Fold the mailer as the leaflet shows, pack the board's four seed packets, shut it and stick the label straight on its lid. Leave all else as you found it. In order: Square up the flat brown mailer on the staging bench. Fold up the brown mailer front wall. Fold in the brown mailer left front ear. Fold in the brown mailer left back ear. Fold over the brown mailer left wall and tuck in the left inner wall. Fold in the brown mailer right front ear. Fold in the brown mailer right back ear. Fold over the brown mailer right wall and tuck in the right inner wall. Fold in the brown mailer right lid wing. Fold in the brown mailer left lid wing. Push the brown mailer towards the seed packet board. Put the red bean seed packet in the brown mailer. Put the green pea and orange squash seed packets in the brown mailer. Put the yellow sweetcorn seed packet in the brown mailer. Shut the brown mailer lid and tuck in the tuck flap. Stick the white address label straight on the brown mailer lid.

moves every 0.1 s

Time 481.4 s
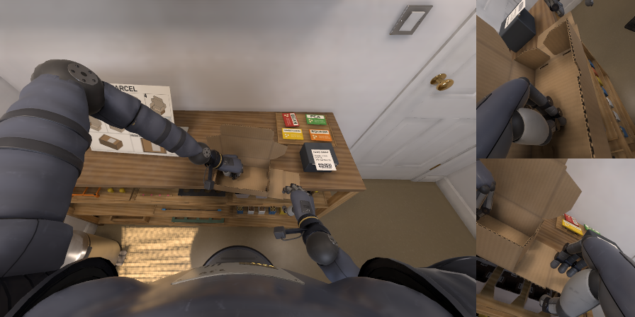C556 R549651302485590541514461591043t515518624i521576625m504576625r488577621l472579609e597611194 L500658332499600509401500484000t513451621i521453624m505448625r487449622l472447609e431546317 E500556

R497511476509498498500t500496500i500504500m500504500r500503500l500504500
R497516481509499498500t500495500i500505500m500505500r500505500l500505500
R497521485508499498500i500503500r500504500l500503500e449491469
R497519490506498498500t500493500i500506500m500507500r500507500l501503500e463494482 L497508500
R497517492504498499500i500505500e482497492
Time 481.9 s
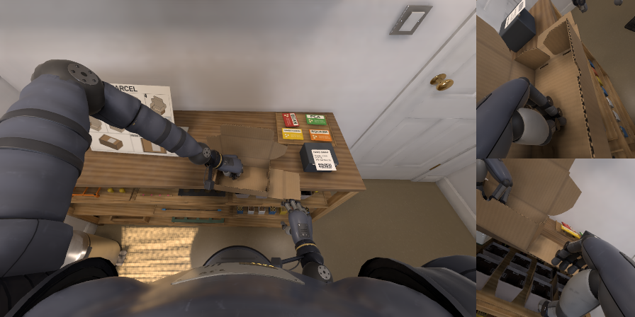C556 R547659293487583553509447584057t515511624i521582625m504583625r488583621l473585609e576605176 L500658332499600509401500484000t513451621i521452624m505448625r487449622l472447609e431546317 E500556

R498516493503498499500e503499500 L498509500
R497517492504498499500t500495500i500505500m500505500r500505500l499507499e526501509 Li498519490
R497520490507498499500i500505500
R497524491508498499500t500494500i500506500m500506500r500506500l500506498e538507523
R498526495506498500500t500494500i500506500m500505500r500506500l500505498
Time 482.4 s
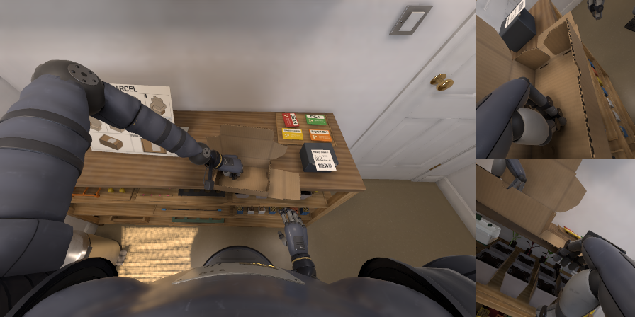C556 R545670287487578561505439579072t515504624i521591625m504591625r488591622l472592608e589606182 L500658332499600509401500484000t513451621i521453624m505448625r487449622l472447609e430546317 E500556

R498527498504498500500t500494500i500506500m500506500r500506500l500505498
R499528499504498499500t500493500i500507500m500507500r500507500l500505498
R499528500504498499500t500494500m500506500r500506500l500504498
R499528500504498500500t500493499i500504500m500507500r500507500l500505497
R499523500i500504499
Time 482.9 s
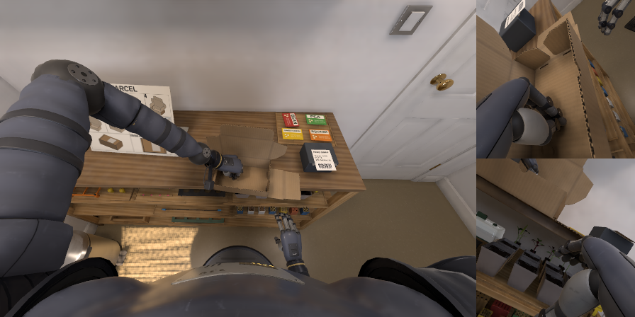C556 R545684286485572568502432573092t515493624i521600625m504601625r488602622l473599605e593614194 L500658332499600509401500484000t513451621i521453624m505448625r487449622l472447609e431546317 E500556

R499511500501499500500
R499503501i500502500
hold
hold
R500500501t504502501i500501500
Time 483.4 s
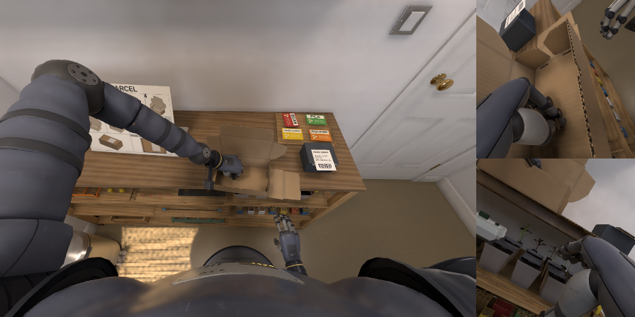C556 R544687286484571569501431572096t515490623i521604625m504604625r487604622l473599605e593615196 L500658332499600509401500484000t513451621i521453624m505448625r487449622l472447609e431546317 E500556

Rt529520502i501509496m500508500r500503499l499504498
Rt554549491i503526486m500521496r499512496l497506497
Rt555575471i504532479m500534488r497521492l493513492
Rt523586454i504530477m501538480r496529484l490518486
Rt490568460i503515486m501522487r496527481l491517485
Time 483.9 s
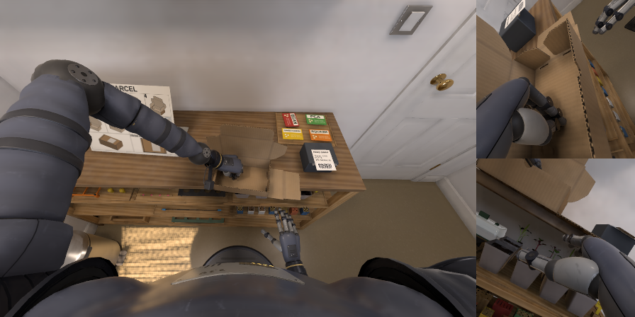C556 R544687286484571568501431572057t580564598i525633608m504639614r485626613l466612597e593615196 L500658332499600509401500484000t513451621i521453624m505448625r487449622l472447609e431546317 E500556

Ri502508492m501511491l494509490
Rt483515492i501505495m500506494r499509491
Rt491506498l499502497
R500500502i500503496
R500500504i500500499e496501498
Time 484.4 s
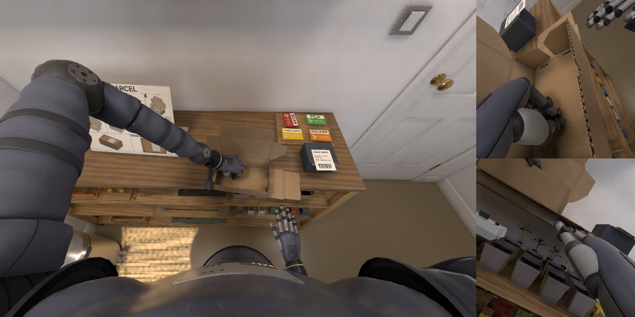C556 R544687286484571568501431572029t556604575i526641600m504653602r482644597l461620589e593615196 L500658332499600509401500484000t513451621i521453624m505448625r487449622l472447609e431546317 E500556

R499500506
R498500507i501503496
R500500508
R500500507
R499500506
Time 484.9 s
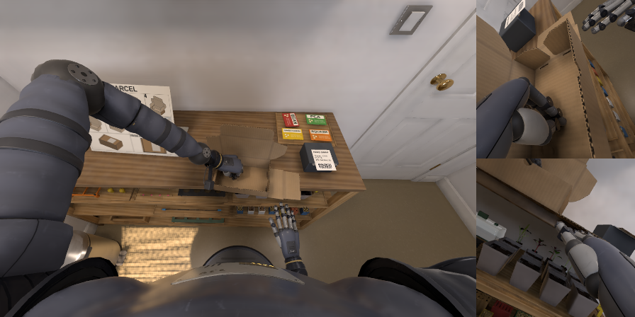C556 R544687289484571568501431572028t555604575i527640601m504653602r482645597l461620589e591616196 L500658332499600509401500484000t513451621i521453624m505448625r487449622l472447609e431546317 E500556

R499499506i500503496
R499499507i500503496
R499500507
R499500507
R499500506501500500500
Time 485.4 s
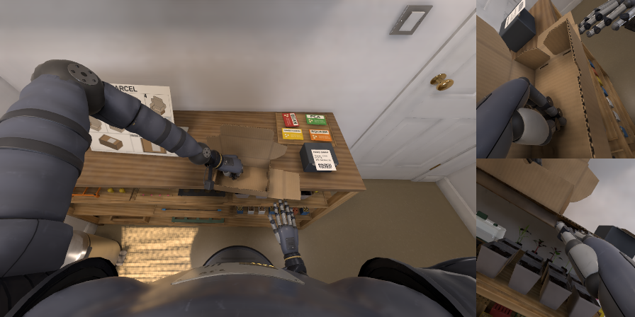C556 R544686292484571568501431572028t555604575i527640601m504653602r482645597l461620589e591617198 L500658332499600509401500484000t513451621i521453624m505448625r487449622l472447609e431546317 E500556

R499500506
R499500506
R500500507
R500500507
R499500507
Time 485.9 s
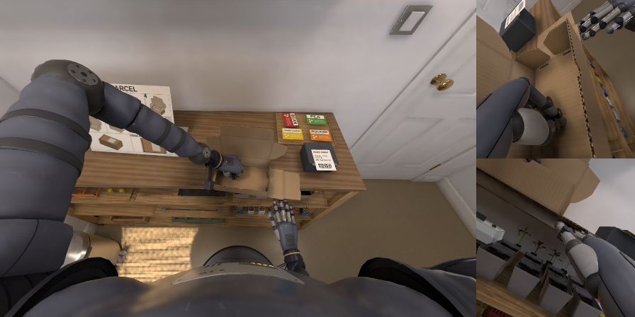C556 R544686295484570569501430571028t555604575i527640601m504653602r482645597l461620589e591618199 L500658332499600509401500484000t513451621i521453624m505448625r487449622l472447609e431546317 E500556

R499500507
R500498505
R501496503499499501500
R501495502
R501494502499500501500
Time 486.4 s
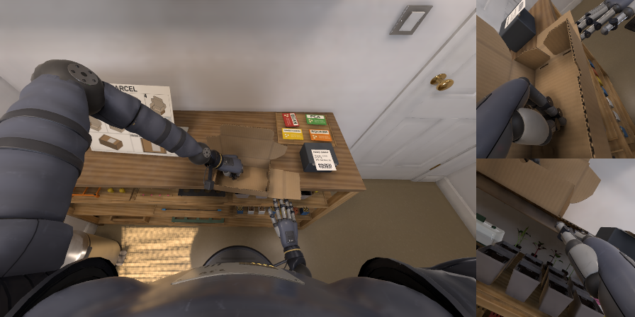C556 R544684297483571569501431572028t555604575i527640601m504653603r482645597l461620589e591618200 L500658332499600509401500484000t513451621i521453624m505448625r487449622l472447609e431546317 E500556

R502495503499500502500m500501499
R502495503499499502500
R502494503499499502500
R502494503498500502500
R503494503498500502500m500502498
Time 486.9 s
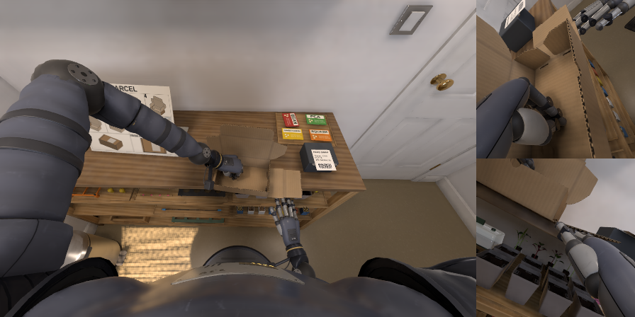C556 R544681298480572567503433574027t555604575i526640601m504652603r482645597l461620589e594616199 L500658332499600509401500484000t513451621i521453624m505448625r487449622l472447609e431546317 E500556

R503495502499500502500
R502495502499500502500i500504494m500502497
R502494502499499502500i500505493m500502497
R502494503499499501500i500505492m500502497
R502494503498499501500i501506492e500497495
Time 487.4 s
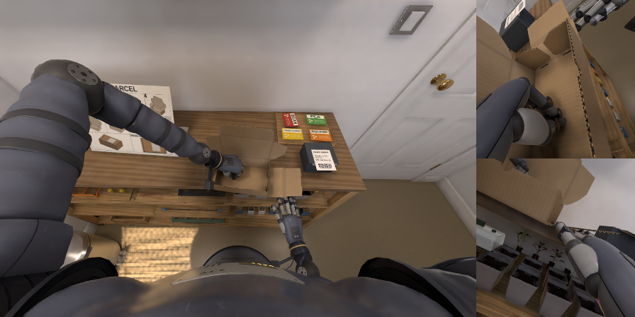C556 R546679299477573564505435576028t555604575i526639602m504654601r482645597l461620589e596615198 L500658332499600509401500484000t513451621i521453624m505448625r487449622l472447609e431546317 E500556

R501494502i501506491m499500500
R501494501499499501500i502506490m500499502
R501494502499499500500
R501493502499499500500i502505491
R500494501498498499500i502505492
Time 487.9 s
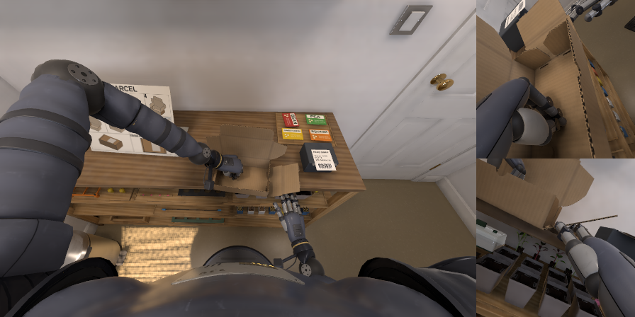C556 R546676299475575561504437578030t555604575i526643595m504654602r482645597l461620589e596613196 L500658332499600509401500484000t513451621i521453624m505448625r487449622l472447609e430546317 E500556

R500494501498498499500i502506491m500500499
R500494501498498499500i502502497
R500494502499498499500i502501500m500499500
R499494501498498499500m500500501
R499495501498497499500i501500501
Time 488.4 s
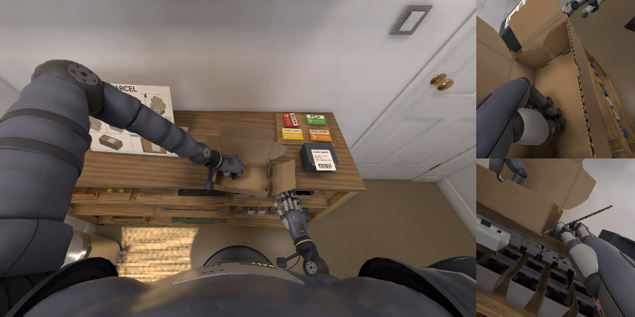C556 R546672299474577558500440580030t555604575i527645593m504653602r482645597l461620589e596611193 L500658332499600509401500484000t513451621i521453624m505448625r487449622l472447609e430546317 E500556

R498495501498497499500i501500501
R498494502497497499500i502500501m500501499
R498494501497497499500m500502498
R497495501497496499500i503500500
R497495501497496499500i503501499
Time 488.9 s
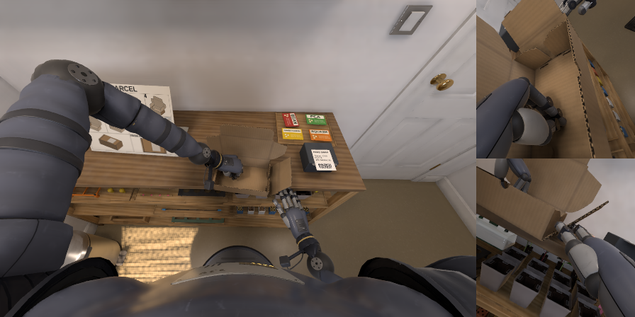C556 R546669299472580552495444583030t555604575i526644595m504654601r482645597l461620589e594611190 L500658332499600509401500484000t513451621i521453624m505448625r487449622l472447609e431546317 E500556

R497495501497497499500i503500500
R497495502497497499500i503501499
R498494502497496499500i503500501
R498494501497495499500
R497495501497495499500
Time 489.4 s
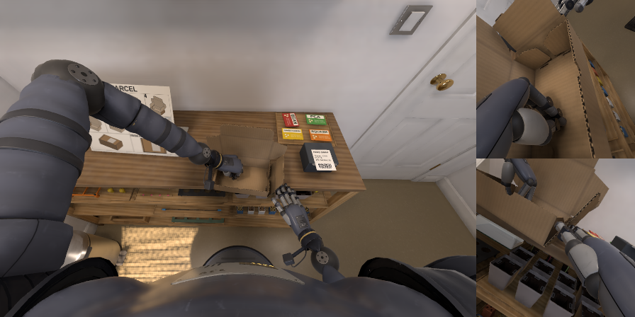C556 R545666299469584546488449585030t555604575i527644597m504654601r483645597l461620589e580612184 L500658332499600509401500484000t513451621i521453624m505448625r487449622l472447609e431546317 E500556

R497496501496495499500l499502497
R497495501496495498500
R497495501496495498500i502500499e493503502
R497495502496495498500e501503504
R498497502
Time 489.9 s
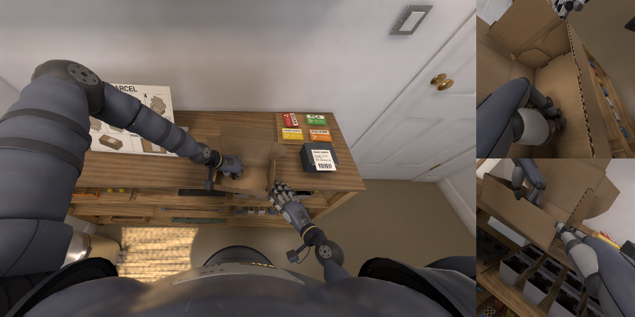C556 R543664298468587536479456587030t555604575i527643598m504654601r483645597l460620589e573614185 L500658332499600509401500484000t513451621i521453624m505448625r487449622l472447609e431546317 E500556

hold
R499501501499499500500i502502497
Ri502502496
R499501501i502502496
Ri502502496
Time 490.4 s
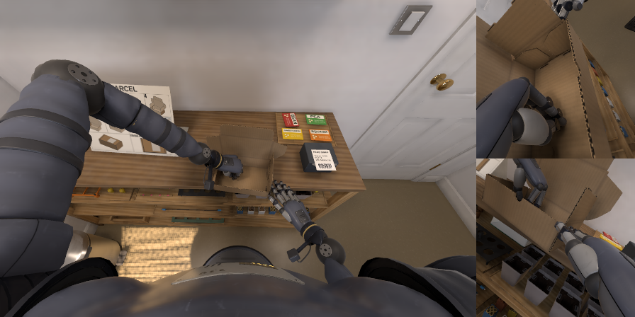C556 R543663298467588535479457588029t555604575i527642599m504654601r483645597l460620589e573614185 L500658332499600509401500484000t513451621i521453624m505448625r487449622l472447609e430546317 E500556

Ri502502495
R500499502500499499500i502503494
R502497503500497499500i503503494
R503496504499496498500i503503494
R503496504499496498500i503504493
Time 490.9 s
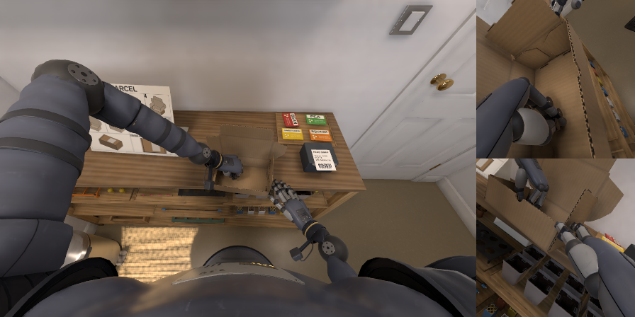C556 R544662299467588533475458587030t555604575i527644593m504654601r483645597l460620589e575614186 L500658332499600509401500484000t513451621i521453624m505448625r487449622l472447609e430546317 E500556

R502495504499496499500i502501498
R503495503499496498500i502500501
R503495504499496498500i502499503
R503496504499496499500
R502496504500496499500i502500501
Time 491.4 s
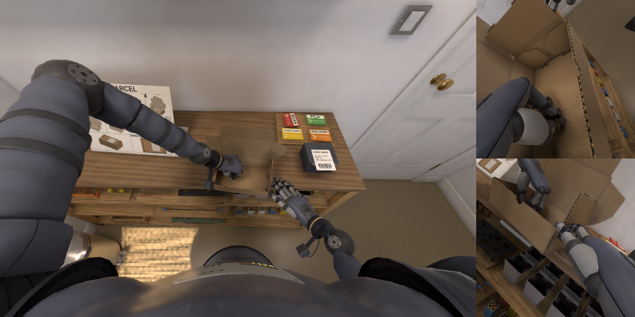C556 R546660300467590530468460586030t555604575i527643596m504654601r483645597l460620589e579615188 L500658332499600509401500484000t513451621i521453624m505448625r487449622l472447609e430546317 E500556

R502496504500496498500i502503496
R503495504499496498500i502503497
R503495504499496499500i502503497
R503496503499496499500i501500501
R503497503499496498500i501498502e513500507
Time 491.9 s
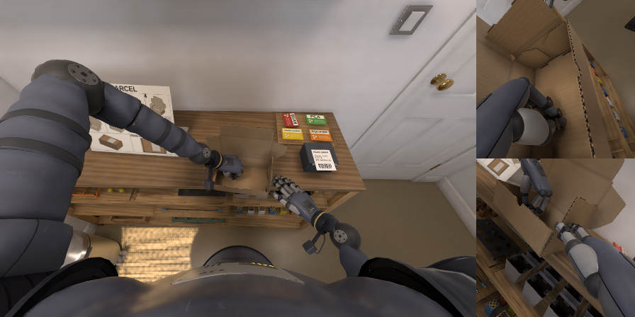C556 R548657301467591526461461584031t555604575i528645595m504654601r483645597l460620588e584616191 L500658332499600509401500484000t513451621i521453624m505448625r487449622l472447609e431546317 E500556

R502496504499496498500i501500501
R502496504499496499500i501499501
R503496504499496499500
R503496503499496499500i501500500
R503496503500496498500i500500501
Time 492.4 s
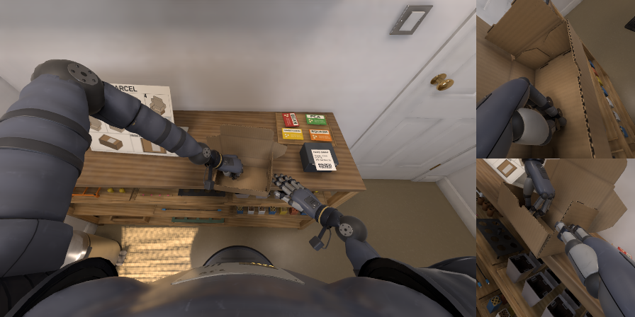C556 R549655302467592523454464581030t555604575i528644596m504654601r483645597l460621588e590616195 L500658332499600509401500484000t513451621i521453624m505448625r487449622l472447609e431546317 E500556

R503497504500496498500
R503497505500495499500
R503497505499495499500i500497502
R503497504499495498500i500497503
R503497504500495498500i500499500
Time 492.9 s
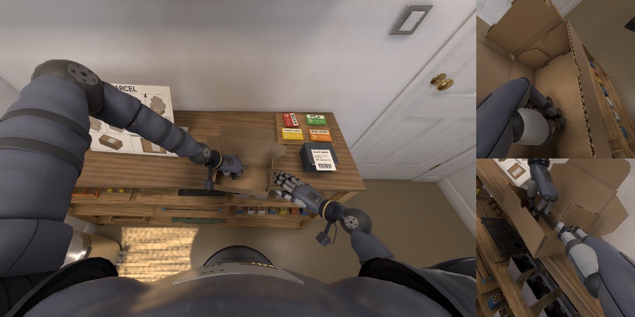C556 R551653304468593520446465577029t555604575i526641600m504654601r483645597l460621588e596615200 L500658332499600509401500484000t513451621i521453624m505448625r487449622l472447609e431546317 E500556

R503497504500495498500i500502497
R503497504500495498500i501503496
R503497505500494498500i501502497
R503497505499494499500i501501499
R503496505499495499500
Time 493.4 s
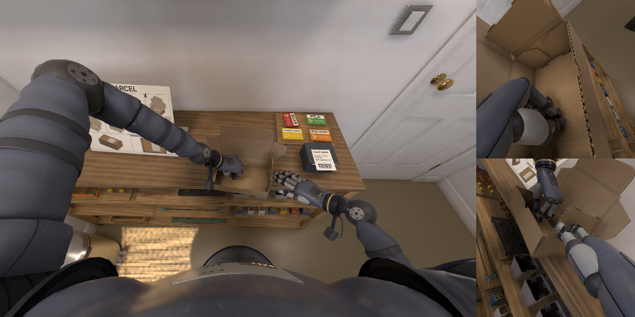C556 R553651305469594516437467571030t555604575i527643597m504654601r483645597l460621588e602614205 L500658332499600509401500484000t513451621i521453624m505448625r487449622l472447609e431546317 E500556

R503496504500495498500l500502497
R503497504500495498500
R502497504500495499500
R502497505500495499500
R503498505500495498500
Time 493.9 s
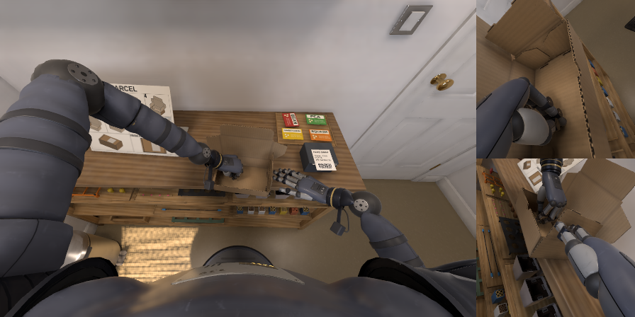C556 R555649307471595514430469564030t555604575i527643597m504654601r483645597l461621588e607613210 L500658332499600509401500484000t513451621i521453624m505448625r487449622l472447609e431546317 E500556

R503497505500495498500
R502497505500495498500
R501497505500494498500e510496513
R501497506500494498500
R502497506500495498500
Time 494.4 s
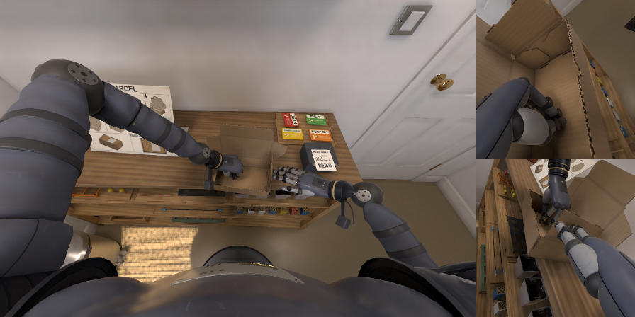C556 R556647309473596511423471557030t555604575i527643597m504654602r483645597l461621588e612612217 L500658332499600509401500484000t513451621i521453624m505448625r487449622l472447609e431546317 E500556

R502498505500495499500i500501500m500500499
R501497506501495499500
R501497506501495498500m500500499
R501497506500495498500
R501498506500495498500i500499500m501502496
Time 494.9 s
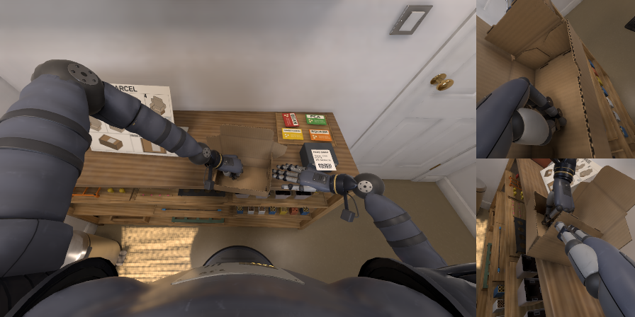C556 R557645311475596510417473549028t555604575i527644597m504650606r483645597l461621588e615611223 L500658332499600509401500484000t513451621i521453624m505448625r487449622l472447609e431546317 E500556

R501498506501495498500m501503495
R501498506501495499500m501503495
R501497506500495499500m501504494
R501497506500495498500m501504493
R501498506500495498500m501505492
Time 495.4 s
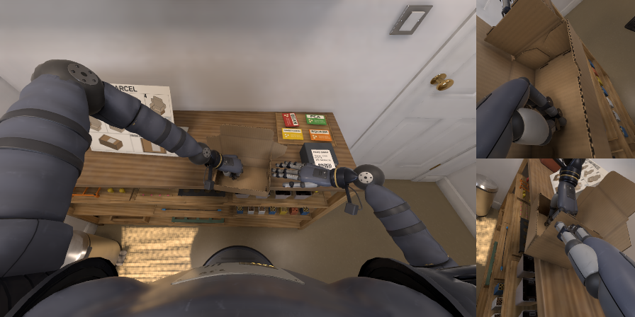C556 R558644314477597509412475540028t555604575i527643596m505651605r483645597l461621588e616610228 L500658332499600509401500484000t513451621i521453624m505448625r487449622l472447609e431546317 E500556

R501498506501495498500m500506491
R501497506501495498500m500506490
R501498504500496499500m500506489
Rm500505490
Rm500505489
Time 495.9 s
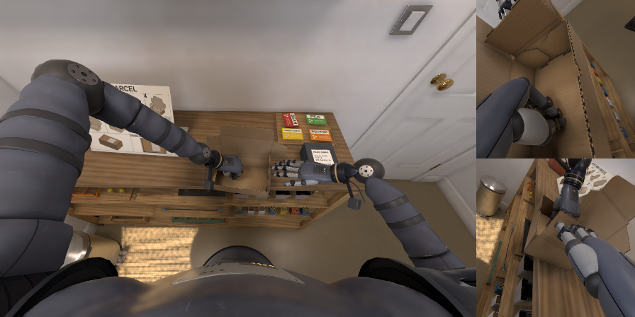C556 R559643315478597508409477534031t555604575i527643596m504657595r483645597l461621588e618610233 L500658332499600509401500484000t513451621i521453624m505448625r487449622l472447609e431546317 E500556

Rm500503492
Rm500497507
Rt505497501i499498503m500495510l499503496
Rt520478513i498490511m500488516r500498503
Rt520449531i496479519m500480518r502489510l501500500
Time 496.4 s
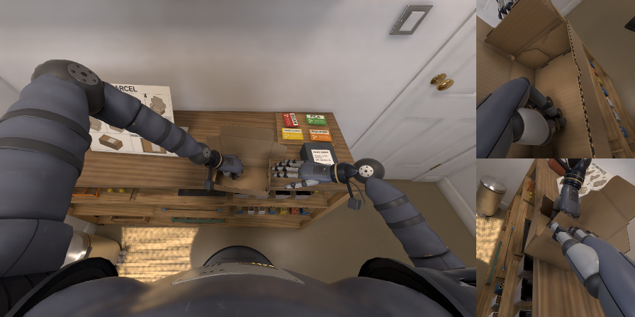C556 R559643315478597508409476534036t568593582i526637604m504651604r483644599l460621587e618610233 L500658332499600509401500484000t513451621i521453624m505448625r487449622l472447609e431546317 E500556

Rt496422544i495471522m500461523r503480516l506492508
Rt452410537m500462518r504475517l509489511
Rt446434520i498482509m500473509r503476514l508489509
Rt457462503m500487503r502483508l505494505
Rt482483497m500494501r501489504l503495503
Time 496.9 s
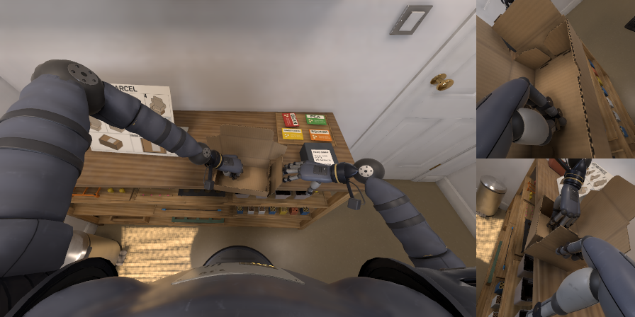C556 R559643315478597508409477534096t521493625i521604625m504607625r487610621l470607600e618610233 L500658332499600509401500484000t513451621i521453624m505448625r487449622l472447609e431546317 E500556

Rt491493498m500496501l502497502
hold
hold
Rm499500499l500499501
R498500503m499501499
R497499504500499501500
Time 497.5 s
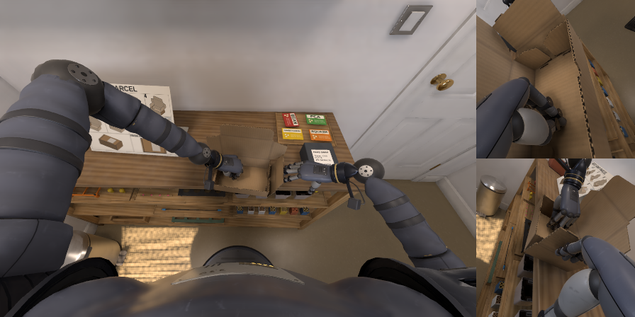C556 R558643316478597508409477534096t515488623i521603625m504604625r487607622l472605602e617610233 L500658332499600509401500484000t513451621i521453624m505448625r487449622l472447609e431546317 E500556

R496499504501498502500m500502500
R496499505501499502500m500503500
R496498505501499502500
R496498505501499503500
R496499504500499503500
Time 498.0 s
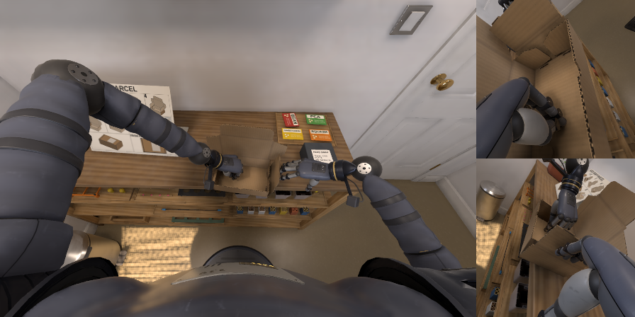C556 R556642317474596509409472532096t515488623i521603625m504606626r487607622l472604602e616611235 L500658332499600509401500484000t513451621i521453624m505448625r487449622l472447609e431546317 E500556

R496499504500499502500m501502499
R496498505501498502500
R496498505501498502500
R496499505501499502500
R496499504500499502500m500501500
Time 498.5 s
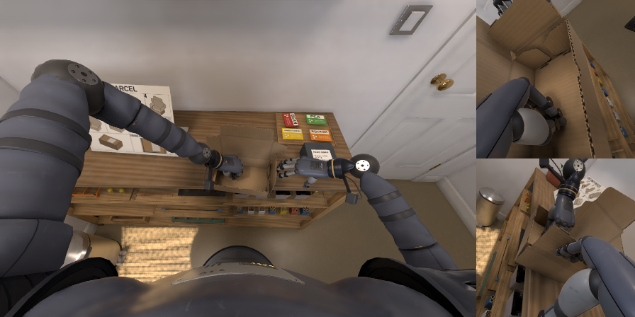C556 R554641319470595510410468529096t515488623i521603625m505607625r487607622l472604602e615612237 L500658332499600509401500484000t513451621i521453624m505448625r487449622l472447609e431546317 E500556

R496499504500499503500
R495498505501499503500
R495499505501499502500t500501500i500502499m499498500r500499500
R495500504501499502500
R495500503501498503500
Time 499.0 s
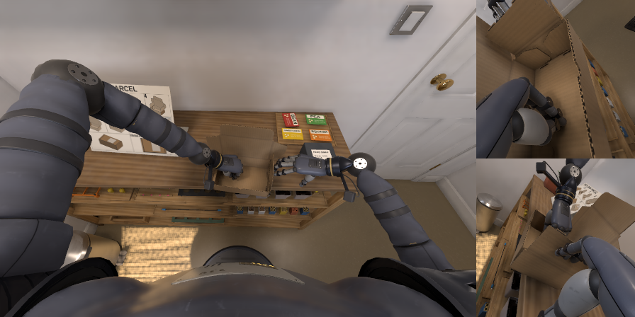C556 R552640321465593511411463526096t515489623i521601626m504605625r487606622l472604602e613614238 L500658332499600509401500484000t513451621i521453624m505448625r487449622l472447609e431546317 E500556

R495500503500498503500
R495500503500499503500t500501500i500503499m500498500r500498500l500498501
R495500503501499503500i500503499
R495501503501499503500t500501501
R494501503501499503500
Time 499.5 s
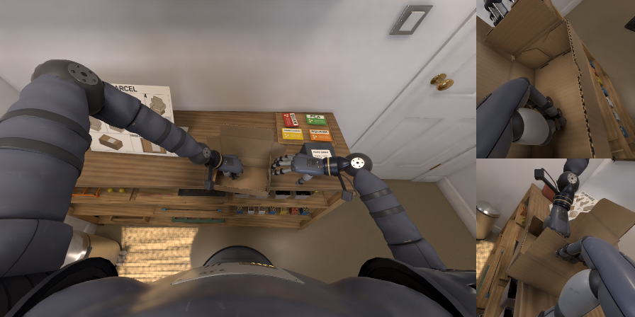C556 R549640322459591511412458523096t515490623i521599626m504603625r488604622l472602603e611615239 L500658332499600509401500484000t513451621i521453624m505448625r487449622l472447609e431546317 E500556

R494500503501498503500i500505498m500501500
R494500503500498503500t500504501m500499500r500498500l500499501
R494501503500499502500t500509502i500503499m500498500
R494502503500499501500t500514503i500499500m500496501
R494502503500499501500t500499500i500504499m500499501
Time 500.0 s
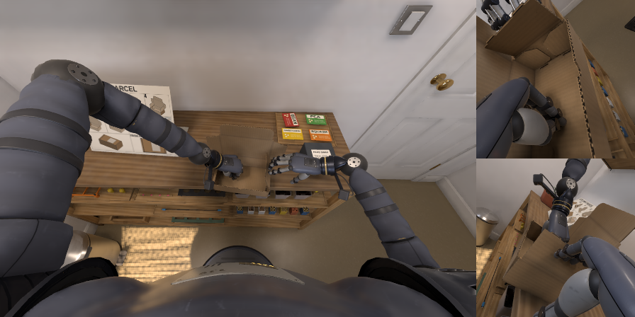C556 R546639323455589511414453520085t515498626i521596627m504601625r488602622l472601604e609617241 L500658332499600509401500484000t513451621i521453624m505448625r487449622l472447609e430546317 E500556

R494502503500499501500t500496499i501507498m500499500r500499500
R494502503500499501500t500495498i501504498m500499499r500497500l500498501
R493502503500499501500
R493502503m500499500
R493502502500499500500
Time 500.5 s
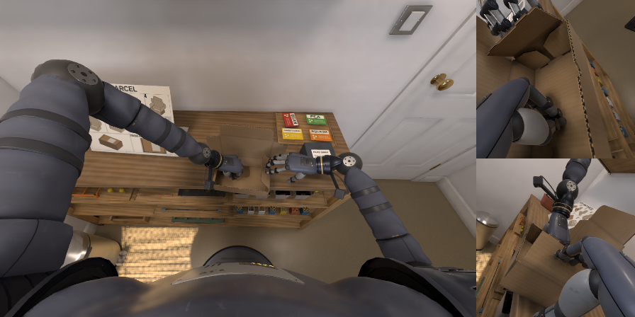C556 R543640324453587511415451519086t515495624i521595627m504599625r488599622l472599605e607618243 L500658332499600509401500484000t513451621i521453624m505448625r487449622l472447609e431546317 E500556

R493502502t500503500m500497500r500497500l500498501
R493502503t500502500i500508498m500499500l500502499
R494502503500499499500t500512501i500504499m500497500l500501499
R494503503t501527500i500494501m500493500l501500500
R494503503t502540497i499483502m500488500l500501500
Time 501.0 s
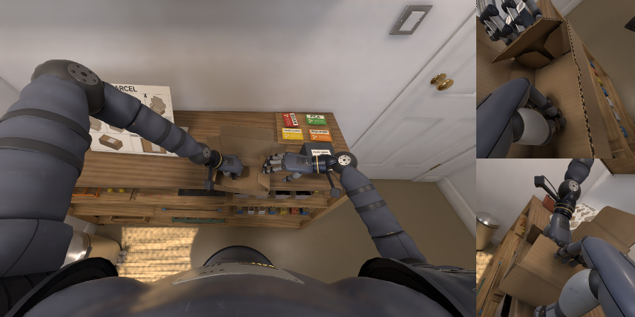C556 R540640324453588510414452517072t516508625i521597627m504594625r488596622l472600605e606619244 L500658332499600509401500484000t513451621i521453624m505448625r487449622l472447609e431546317 E500556

R494503502499499499500t501528497i500485501m500490500r500497500l500503499
R495504502499499498500t499479500i500502497m500503500l500495503
R495504503i501509495
R494504503499500498500i501510495
R494503502500500497500t500493499i501505497m500499500r500497500l500496502
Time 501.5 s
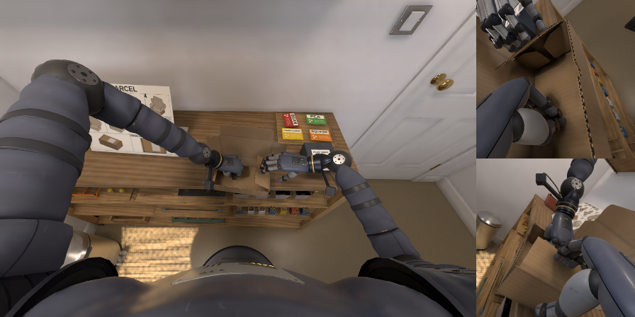C556 R537642325454589509413454517073t515504625i521593624m504591625r488594622l472595607e604619246 L500658332499600509401500484000t513451621i521453624m505448625r487449622l472447609e430546317 E500556

R494504502500499496500i500499501
R495505502499499496500i500497502
R495506502498499496500m501501501
R495506503499499495500i500495501m501500501r500498500l501498501
R495505503499499495500t500507500i500493501m500498500
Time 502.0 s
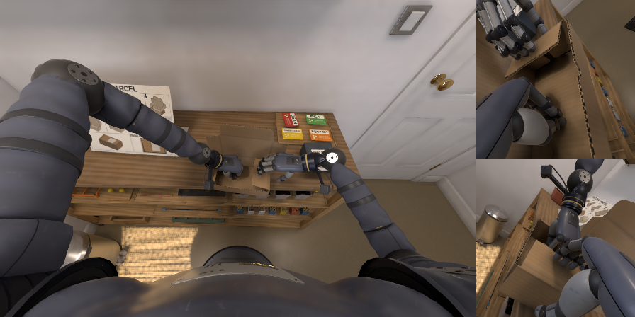C556 R535644325461592507410460516071t515504625i521590625m504589625r488591621l472592608e604619249 L500658332499600509401500484000t513451621i521453624m505448625r487449622l472447609e431546317 E500556

R495505502499499495500t500517500i499489501m500495500
R496505502499500495500t499500500i499500500m500499500
R498504502499500496500i500503500m500501501
R499503502i500505499m500503500
hold
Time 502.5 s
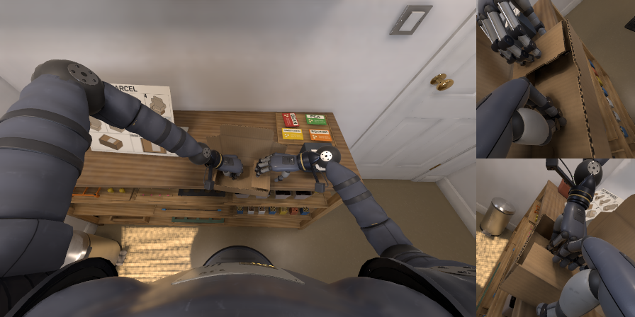C556 R534646326467594505407467516066t514506625i521588626m504588625r488589621l473590609e604619252 L500658332499600509401500484000t513451621i521453624m505448625r487449622l472447609e431546317 E500556

Ri500501500
Rt501500500
hold
hold
R499501501500500499500t500501500i500499500r500497500l500498500
R498502501499500496500t500514500i500493500m500496500
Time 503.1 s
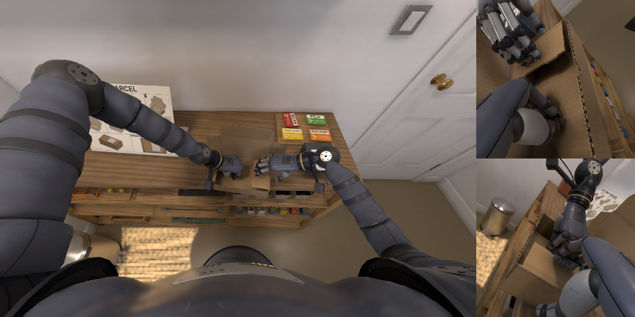C556 R534646326468594506407467515068t515506625i521588625m504589625r488589621l473590609e604619252 L500658332499600509401500484000t513451621i521453624m505448625r487449622l472447609e431546317 E500556

R497502502499499493500t501526498i500487500m500493500r500496500l500497500
R497502502499499492500t503538492i500480498m500488499
R497503502498500492500t500494500i500498500m500496500r500496500l500496500
R496503502498500493500t499484501
R495503502499499493500i500504500m500500501r500496500l500496500
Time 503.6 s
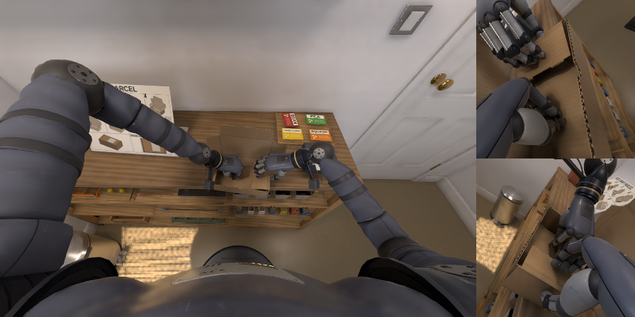C556 R532647326480598503403480515047t515518624i521579625m504581625r488583621l473584609e603618257 L500658332499600509401500484000t513451621i521454624m505448625r487449622l472447609e430546317 E500556

R496503502499499492500t500494500
R497504502499500492500m500500501r500496500l500496500
R497504502498500493500t501511499i500496500m500499500
R497503501498500493500t501515499i500493500m500499500r500495500l500496500
R498503501499500493500t500507499i500497500m500499500
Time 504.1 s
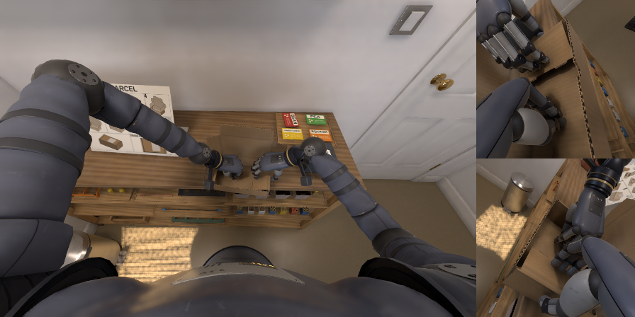C556 R531648326494600501401494515043t516520624i521577625m504579625r488578622l473579609e602617262 L500658332499600509401500484000t513451621i521453624m505448625r487449622l472447609e431546317 E500556

R499503501499500493500t500504500i500496500m500497500l500498500
R499504501499500493500t500504500i500496500m500496500r500496500l500496500
R500504502499500493500m500497500
R500504502499500493500t500505499i500496499m500497500r500496500l500496500
R500504502499500493500t500506499i500496500m500497500r500497500l500497500
